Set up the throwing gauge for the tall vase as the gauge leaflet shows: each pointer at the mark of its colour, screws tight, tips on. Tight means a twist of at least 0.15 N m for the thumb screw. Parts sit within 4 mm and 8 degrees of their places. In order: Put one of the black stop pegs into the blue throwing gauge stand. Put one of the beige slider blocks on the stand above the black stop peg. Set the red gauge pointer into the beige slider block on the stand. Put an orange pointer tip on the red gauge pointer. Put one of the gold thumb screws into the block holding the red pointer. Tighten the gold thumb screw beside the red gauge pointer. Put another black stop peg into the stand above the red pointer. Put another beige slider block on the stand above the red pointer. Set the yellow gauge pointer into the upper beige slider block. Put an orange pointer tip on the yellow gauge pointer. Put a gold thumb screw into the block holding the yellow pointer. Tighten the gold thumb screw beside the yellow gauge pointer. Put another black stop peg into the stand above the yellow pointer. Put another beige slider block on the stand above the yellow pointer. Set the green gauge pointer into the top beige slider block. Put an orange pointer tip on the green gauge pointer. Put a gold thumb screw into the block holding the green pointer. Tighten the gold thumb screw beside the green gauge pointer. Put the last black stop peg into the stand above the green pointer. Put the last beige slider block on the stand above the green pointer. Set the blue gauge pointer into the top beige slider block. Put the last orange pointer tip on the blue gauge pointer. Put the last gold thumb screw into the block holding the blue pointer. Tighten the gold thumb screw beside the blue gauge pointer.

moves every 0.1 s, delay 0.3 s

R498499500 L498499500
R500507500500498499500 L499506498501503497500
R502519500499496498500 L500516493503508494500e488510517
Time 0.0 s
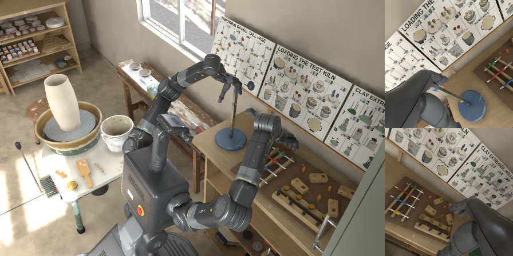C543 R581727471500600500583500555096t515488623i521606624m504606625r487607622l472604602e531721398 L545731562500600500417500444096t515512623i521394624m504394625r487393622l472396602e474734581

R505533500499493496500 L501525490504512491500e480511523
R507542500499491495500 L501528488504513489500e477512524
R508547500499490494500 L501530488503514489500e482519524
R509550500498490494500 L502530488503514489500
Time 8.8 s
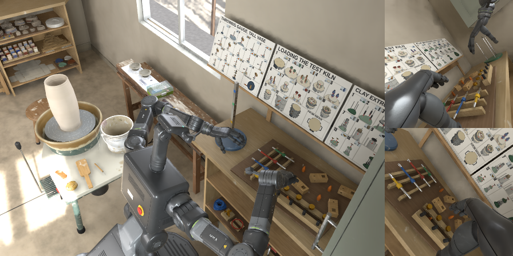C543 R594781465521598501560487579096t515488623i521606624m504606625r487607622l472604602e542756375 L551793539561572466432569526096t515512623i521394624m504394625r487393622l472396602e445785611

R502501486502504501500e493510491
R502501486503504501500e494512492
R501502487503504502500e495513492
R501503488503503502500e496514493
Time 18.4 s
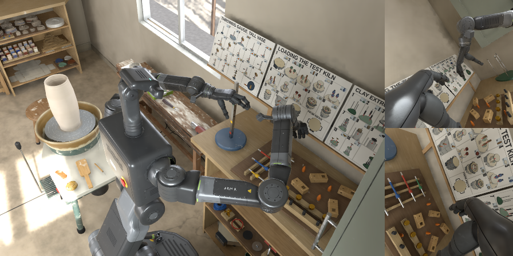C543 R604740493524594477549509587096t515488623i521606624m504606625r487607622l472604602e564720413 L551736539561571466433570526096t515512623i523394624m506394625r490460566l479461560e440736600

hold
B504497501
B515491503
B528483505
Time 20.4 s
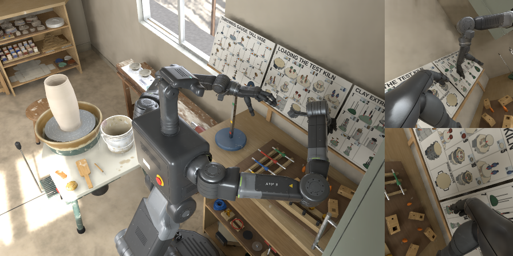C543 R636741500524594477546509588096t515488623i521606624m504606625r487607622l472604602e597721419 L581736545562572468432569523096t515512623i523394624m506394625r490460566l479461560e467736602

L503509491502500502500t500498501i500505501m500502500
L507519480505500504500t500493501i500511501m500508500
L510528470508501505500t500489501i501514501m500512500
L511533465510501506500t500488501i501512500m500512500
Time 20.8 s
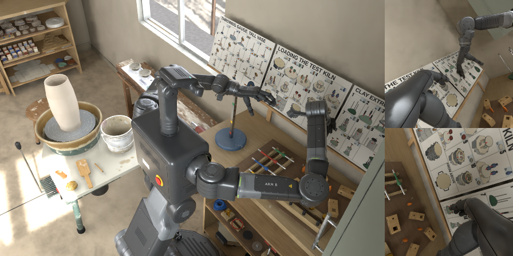C543 R635740500524594477546509588096t515488623i521606624m504606625r487607622l472604602e597721419 L580736544562572468432569524096t515512623i523394624m506394625r490460566l479461560e467736602

L511537463512501506500t500488500i500511500m500512500
L511538462513502506500t500488500i500511500m500512500
L511538463513502505500t500488500i500511500m500512500
L511538463513502505500t500488500i500512500m500512500
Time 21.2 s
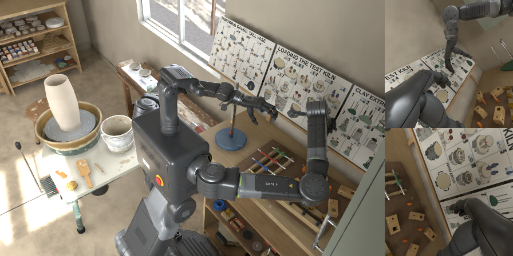C543 R635741500524594477546509588096t515488623i521606624m504606625r487607622l472604602e597721419 L584747534556579475428562531079t515501624i524410626m506406625r490460566l479461560e477741598

L511539463513502505500t500490500i500512500m500512500
L511537462513503504500t500490500i500506500m500512500
L511537461513503504500t500491500i500504500m500505500e534508471
L511537461513503503500t500497500i500502500m500504500e534506468
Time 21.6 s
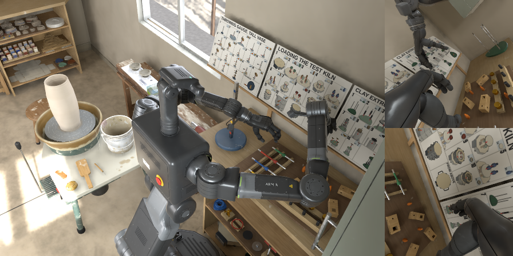C543 R635740500524594477546509588096t515488623i521606624m504606625r487607622l472604602e597721419 L589764519549586488424549543049t515486625i524424626m506421625r490460566l479461560e491748590

L512536461513504502500t500497500e532507465
L511536462513504502500t500495499i500504499m500504499l500500499
L510537464514505502500t500498500i500501500m500501500
L509536467513505501500i500499500m500499500
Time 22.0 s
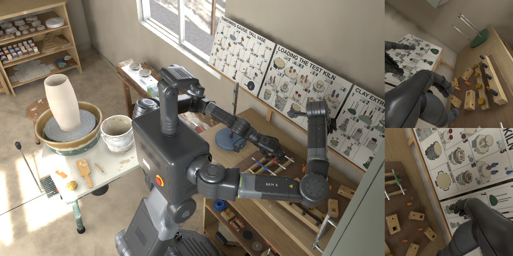C543 R635741500524594477546509588096t515488623i521606624m504606625r487607622l472604602e597721419 L594780504544590503424535554029t515476625i524432626m506431625r490460566l479461560e505752577

L506533475512504501500
L503527485509503500500i500499500
L500514494505502500500e502508488
L499504498
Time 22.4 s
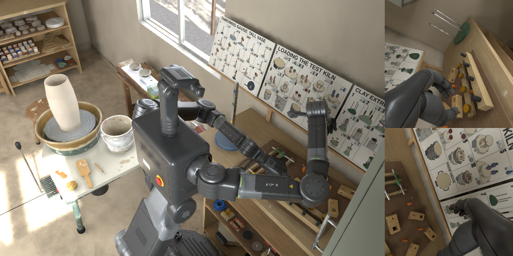C543 R635740500524594477546509588096t515488623i521606624m504606625r487607622l472604602e597721419 L599796489542589517427522565025t515473624i524434625m506433625r490460566l478461559e516755562

hold
hold
hold
L498508500501501499500
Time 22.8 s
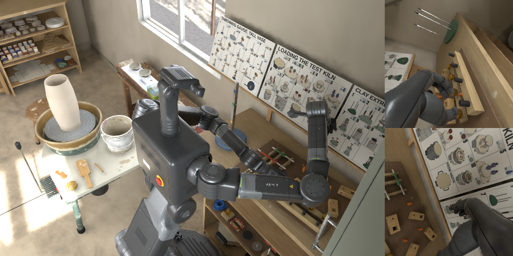C543 R635740500524594477546509588096t515488623i521606624m504606625r487607622l472604602e597721419 L600803485542587524429515569027t515474625i524433625m506432625r490460566l478461559e518758556

L498517501
L498521501501500499500e492518494
L498517500t500496500i500503500m500503500e490522492
L498510500t500494500i500505500m500505500
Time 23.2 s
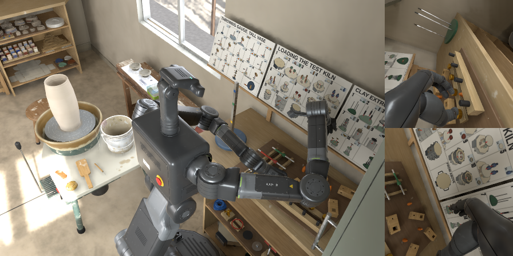C543 R635740500524594477546509588096t515488623i521606624m504606625r487607622l472604602e597721419 L600804485543587524429516569027t515474625i524433625m506432625r490460566l478461559e518759555

Lt500494500i500505500m500505500
Lt500495500i500505500m500505500
Lt500495500i500505500m500505500
Lt500495500i500506500m500505500
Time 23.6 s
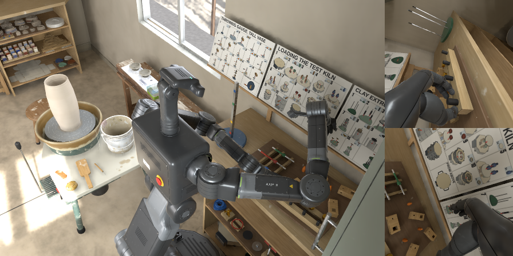C543 R635741500524594477546509588096t515488623i521606624m504606625r487607622l472604602e597721419 L600812485543587525429515569021t515471625i524435626m506435625r490460566l478461559e514766553

L499499500499500500500t500499500i500506500m500505500
Li500506500m500500499
L499498501499500501500t500493498i499502499m500502499
L498495501t501485496i498503498m500504498r500500498l501500498
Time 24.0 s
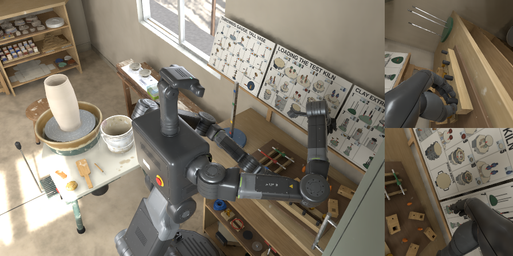C543 R635740500524594477546509588096t515488623i521606624m504606625r487607622l472604602e597721419 L600812485543587525430516569011t515466625i524441626m506440625r490460566l478461559e514766553

L499491501t502484495i498504498m500506498r500500497
L499484500i499506497r500500497l501499497
L499478500t501487495r500500497
L499473500t501488496m499507497r500500497l500500498
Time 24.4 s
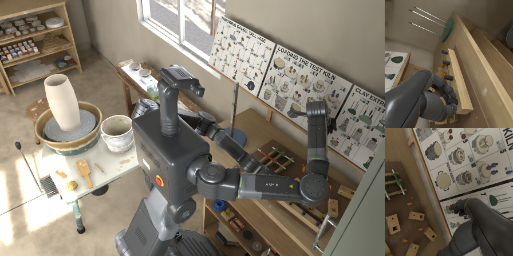C543 R635740500524594477546509588096t515488623i521606624m504606625r487607622l472604602e597721419 L600811485543587524429516569008t515465625i524443626m506442625r490460565l479461559e514765554

L498474500r500500497l500500498
L498482500
Lm500506497r500499497l500499498
hold
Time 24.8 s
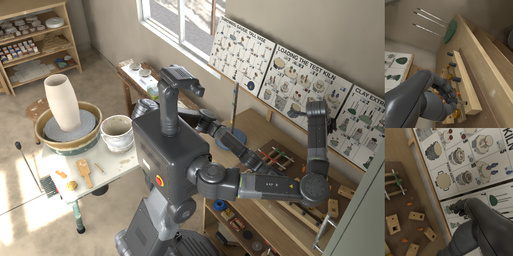C543 R635740500524594477546509588096t515488623i521606624m504606625r487607622l472604602e597721419 L600803485543587524429516569006t515464624i524443625m506442626r490460561l479460555e516762555

Lr500499498l500499498
L499499500
L495496506499498501500t502487496r499499498l500499498
L487492516496495504500
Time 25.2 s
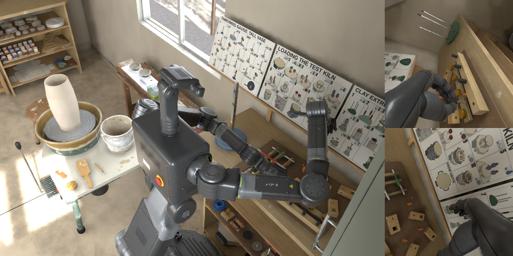C543 R635740500524594477546509588096t515488623i521606624m504606625r487607622l472604602e597721419 L599799485543587524429516569006t515464624i524444625m506442625r490459558l479459553e517760556

L479488526492492507500t501486495m500507497r499499499
L473486533489490509500r500498499e482498530
L470486536488488509500t501485495i498507498e477498533
L469486537488488509500t501483494i498508498m500508497r500499500
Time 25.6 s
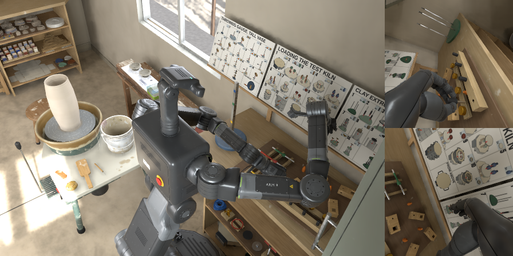C543 R635740500524594477546509588096t515488623i521606624m504606625r487607622l472604602e597721419 L598799487541588524428515568006t515464624i524444625m506442625r490458556l478458551e515760558

L467487537487488509500i498508497m500508496
L467489536487488508500
L466490536486488507500t502483494
L465491537486488507500
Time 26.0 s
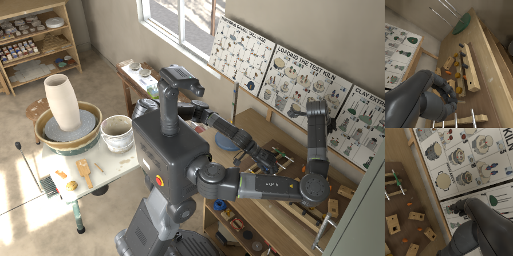C543 R635740500524594477546509588096t515488623i521606624m504606625r487607622l472604602e597721419 L586793502525596513416515552006t515463624i524444625m506442625r490457556l478458551e506760571

L465493537486488507500
L465495537485488506500e452497525
L465496538485488505500
L466497538485488504500
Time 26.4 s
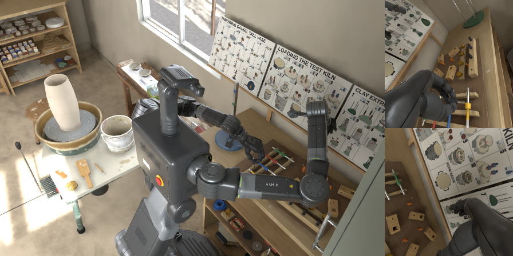C543 R635740500524594477546509588096t515488623i521606624m504606625r487607622l472604602e597721419 L572789517514599497407515534005t515463624i524444625m506442625r490457556l478458551e490762584

L467500538485488504500
L468501539485488503500
L469503539485489502500
L470504540484489501500
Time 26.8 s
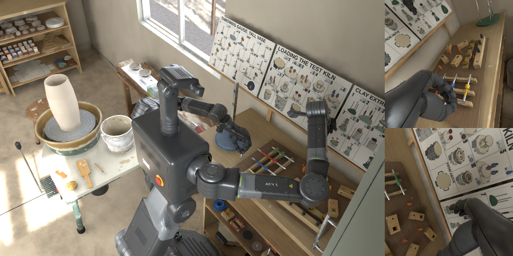C543 R635740500524594477546509588096t515488623i521606624m504606625r487607622l472604602e597721419 L558788532509597479402512514005t515463624i524444625m506442625r490457556l478458551e469760593

L473506540484488501500
L475508541485488501500
L478511542485488500500
L481512542485488499500
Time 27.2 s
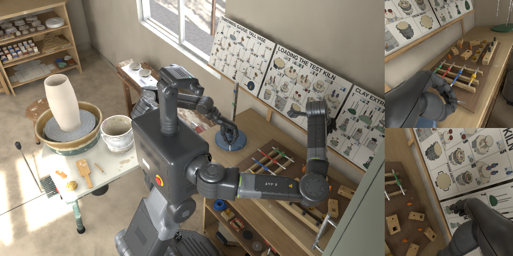C543 R635740500524594477546509588096t515488623i521606624m504606625r487607622l472604602e597721419 L546789547511591459401510495005t515463624i524444625m506442625r490457556l478458551e445756597

L483514544485488498500
L486515545485488497500
L491517545485488497500
L495519544485488496500
